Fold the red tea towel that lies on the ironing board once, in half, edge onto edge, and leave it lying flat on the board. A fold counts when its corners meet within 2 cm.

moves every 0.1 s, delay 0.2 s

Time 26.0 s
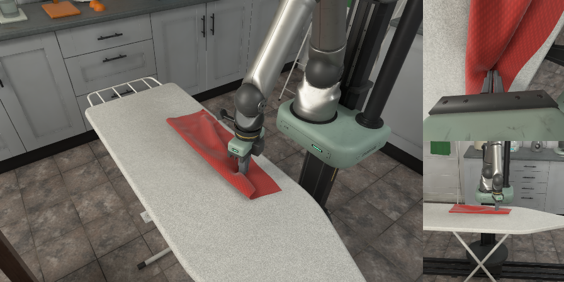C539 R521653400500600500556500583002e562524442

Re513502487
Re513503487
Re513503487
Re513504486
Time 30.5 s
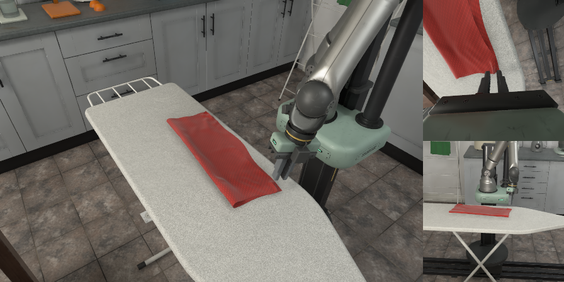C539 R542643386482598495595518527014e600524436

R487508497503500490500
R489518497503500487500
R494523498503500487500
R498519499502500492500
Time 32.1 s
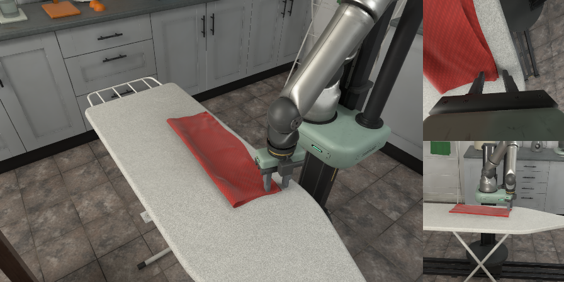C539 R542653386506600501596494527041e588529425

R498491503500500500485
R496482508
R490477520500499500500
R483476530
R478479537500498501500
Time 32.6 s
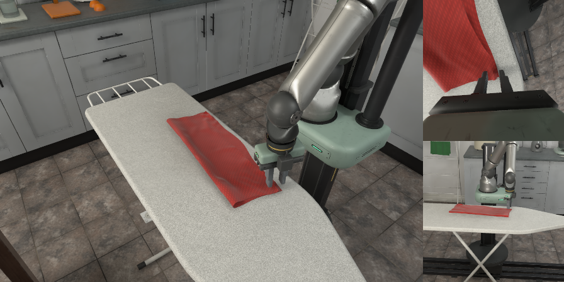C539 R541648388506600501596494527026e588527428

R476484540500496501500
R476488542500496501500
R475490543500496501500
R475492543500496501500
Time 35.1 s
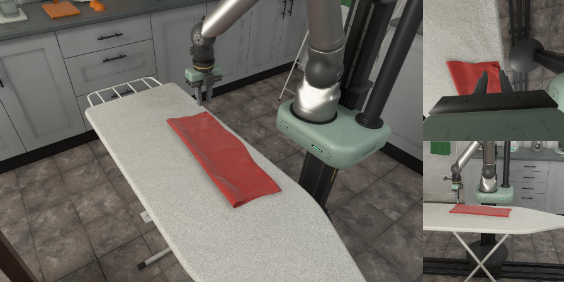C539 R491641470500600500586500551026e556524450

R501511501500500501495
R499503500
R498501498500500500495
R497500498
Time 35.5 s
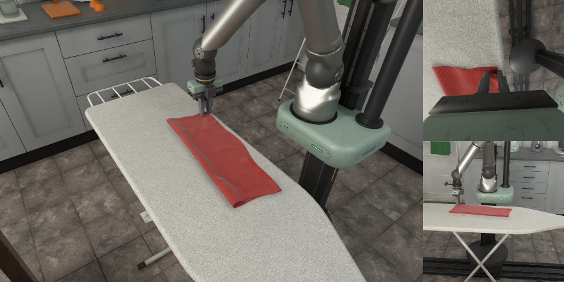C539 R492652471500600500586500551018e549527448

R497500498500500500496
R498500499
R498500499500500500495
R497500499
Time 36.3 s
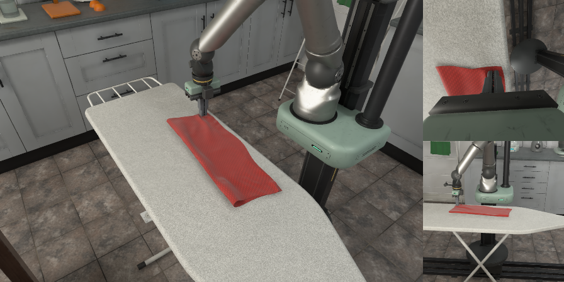C539 R490652469500600500586500551002e548528446

hold
R500499500498500503500
R500497501495500507500
R501496504493500511500
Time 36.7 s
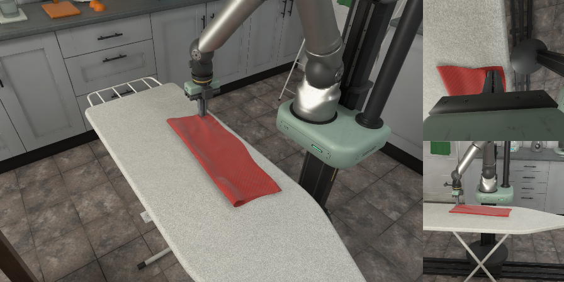C539 R489652469499600500586500551002e548528446

R501496505492500515500
R501498506491500515500
R501500507492500513500
R500501505495500510500
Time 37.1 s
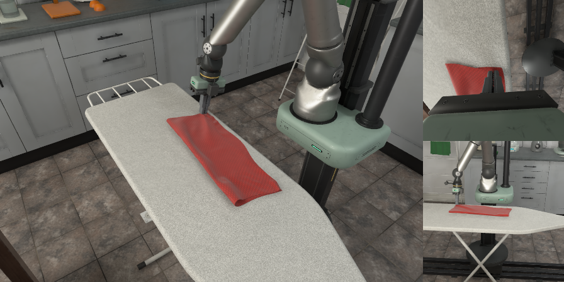C539 R490651470484598490585519550002e553523457

R500501503497500507500
R500501501
R500500500499500501500
hold
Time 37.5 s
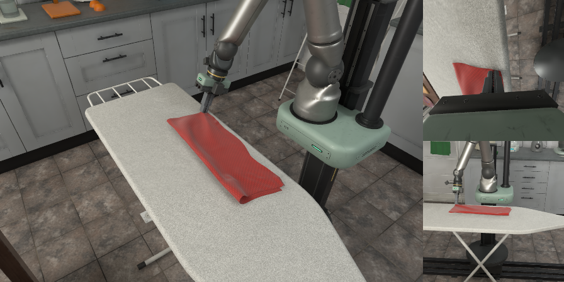C539 R490651473468593482580537547002e555521468

hold
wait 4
R501500498
R501500496500500500512
R498499495
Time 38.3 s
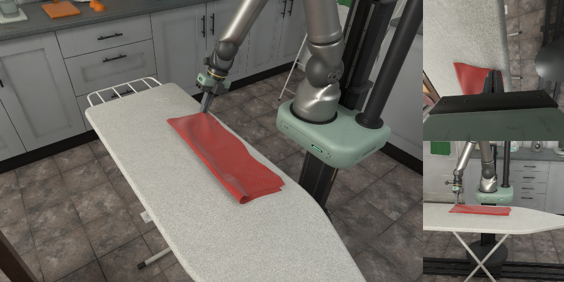C539 R490651472468593481580537547002e555521468

R496497496501500499500
R500492500503500495500
R506488503505500490500
R507486504506500489500
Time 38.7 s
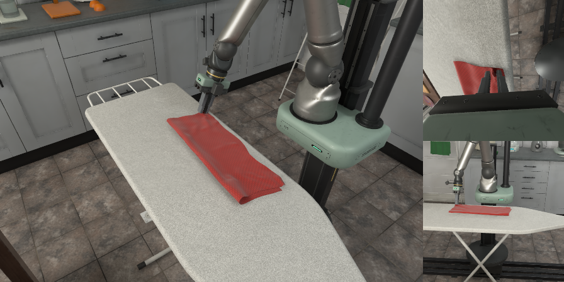C539 R489650471470594482581535548014e556521467

R504487503506500490500
R502490502504500493500
R499495500503500495494
R493499496504500494500
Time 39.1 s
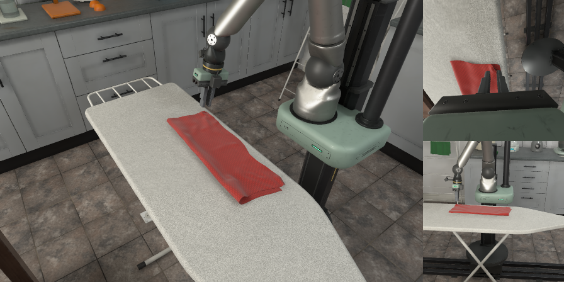C539 R491645472483598489584520550014e560520463

R488505493505500491500
R489516494506500488500
R493524496507500487500
R497521498505500492500
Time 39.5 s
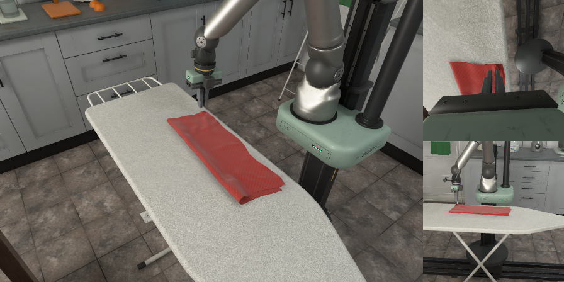C539 R488645470495600497586505551005e555522456

R501513500502500498512
R504506503
R505502503500500500511
R506501503
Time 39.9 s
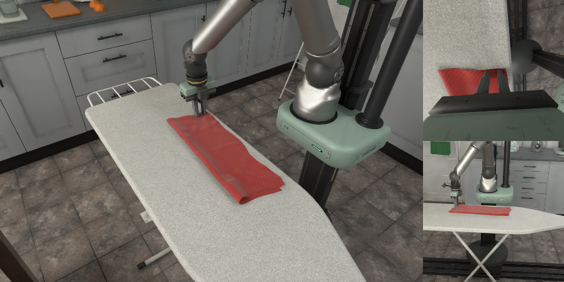C539 R487653470505600503586494551018e544530447

R505502503500500500511
R507501504
R506502503
R504500502
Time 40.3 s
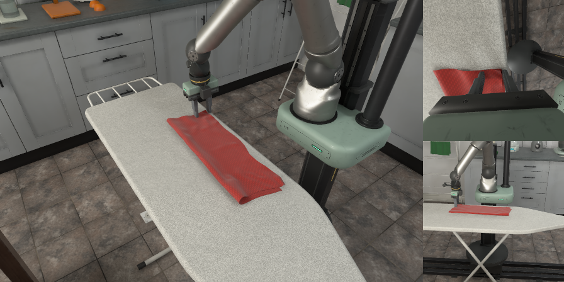C539 R490653471505600503586494551040e546529448

hold
hold
hold
R502491497
R503483490500500500468
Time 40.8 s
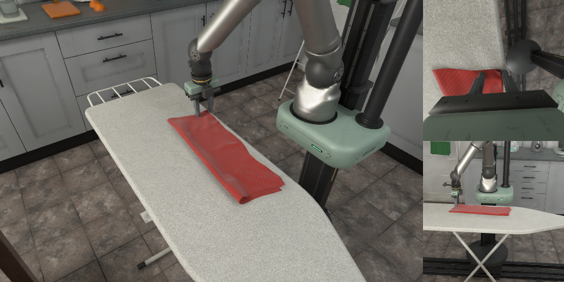C539 R491653472505600503586494551040e546528449

R507479477
R510479465
R513482458499500500500e528491495
R513486455
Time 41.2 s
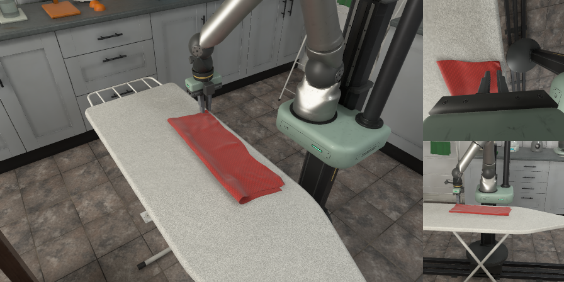C539 R493647467505600503586494551005e553525449

R514490453499500501500
R514493453
R514495453
R513497451499500501500
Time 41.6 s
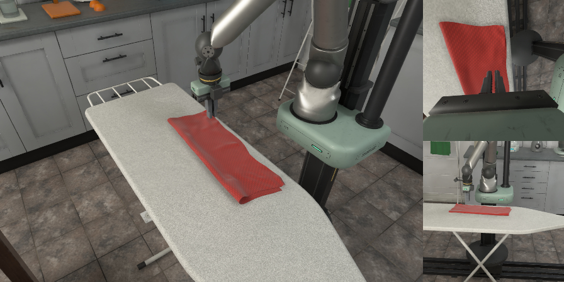C539 R498640450504600502586495551006e565522448

R514498452
R514499452
R514502452499500501500
R514503453
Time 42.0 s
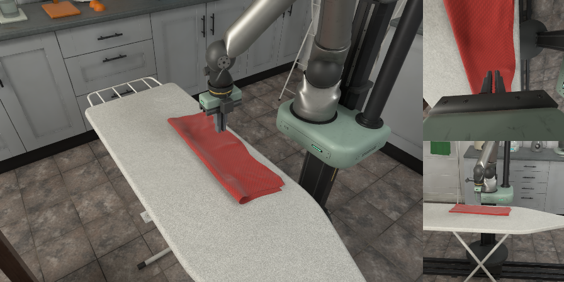C539 R506638426502600502586497551006e571521444

R514505453499500501500
R514508453
R514510454
R513514456499500501500
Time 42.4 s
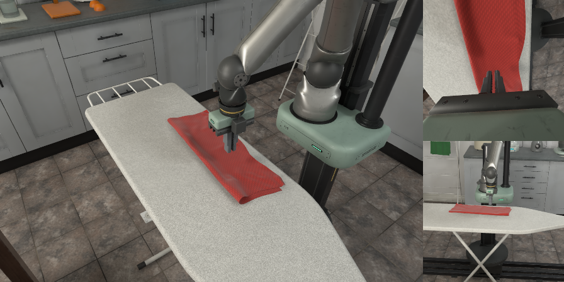C539 R512640405501600501586499551006e574524436

R512519461
R509522469
R505520481
R502515493
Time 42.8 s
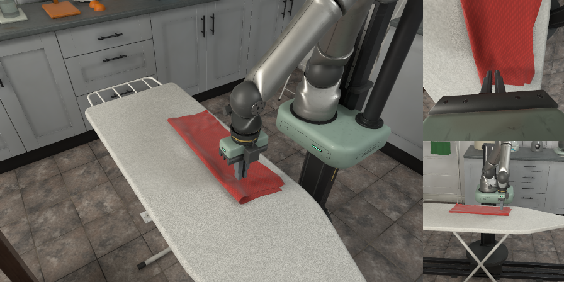C539 R518646386500600500586500550006e576530425

R499507498
R496502498e500504495
R494500497
R493500496
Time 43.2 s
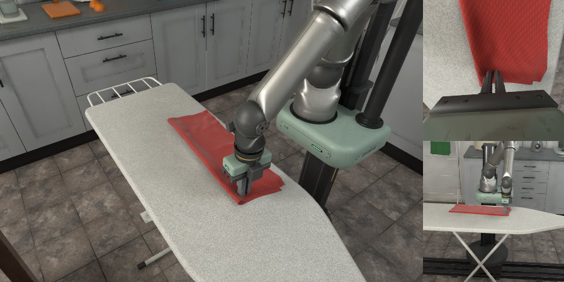C539 R520653380500600500586500550006e575534419

R494500497
R496500498
hold
hold
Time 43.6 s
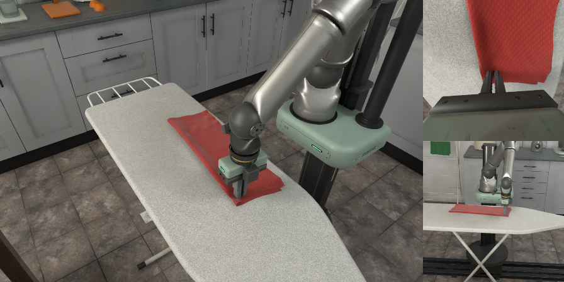C539 R517653379500600500586500550006e575535417

hold
R499500499
R498501498
R497501497
R496500497
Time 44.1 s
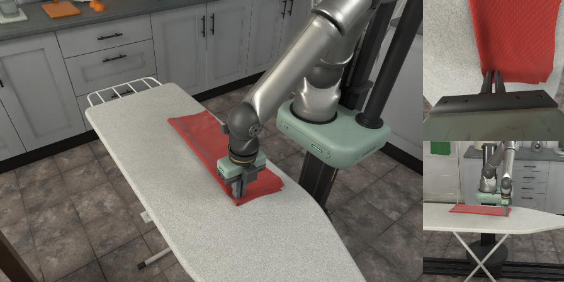C539 R516653378500600500586500550006e574536417

hold
hold
hold
R500491500
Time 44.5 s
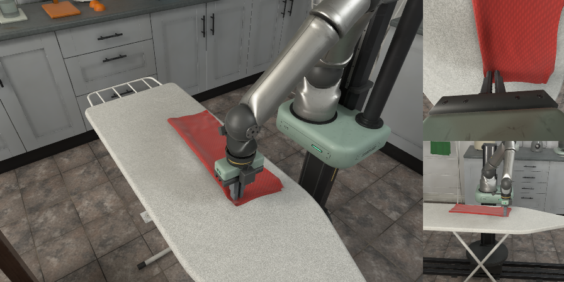C539 R515653377500600500586500550006e574537416

R500481500500500500540
R500470500500500500540
R500462500500500500540
R500457500500500500540
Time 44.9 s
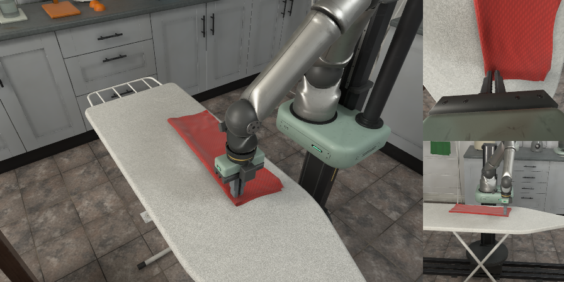C539 R515650377500600500586500550006e575535418

R500456500500500500540
R500459500500500500528
R500465500
R500475500
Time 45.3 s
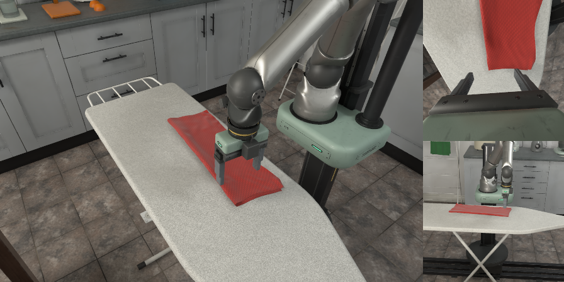C539 R515630377500600500586500550093e578529427

R500484500
R500492500
hold
hold
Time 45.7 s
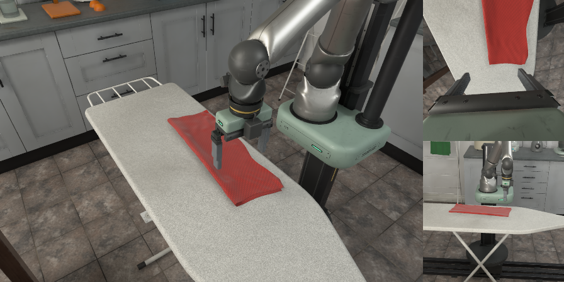C539 R515619377500600500586500550110e579526432

hold
hold
hold
hold
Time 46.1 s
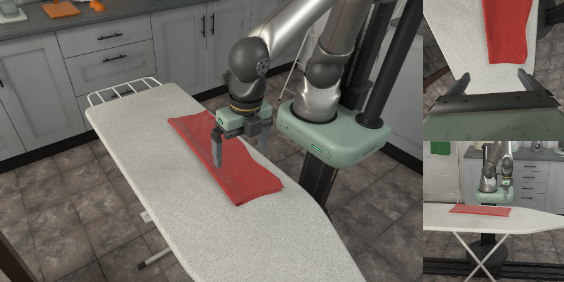C539 R515618377500600500586500550110e579525432

hold
hold
hold
hold
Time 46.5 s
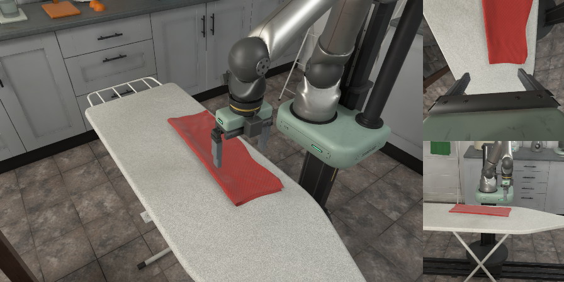C539 R515618377500600500586500550110e579525432

done
